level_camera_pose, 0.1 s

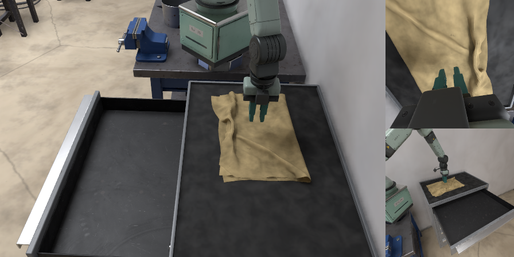R 186 677 775, 0 100 0, -100 0 5, 20. Camera 850, 0 68 73, 100 0 0
R547669444500600500400500505020

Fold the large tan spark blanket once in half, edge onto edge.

R535672444500600500400500505020
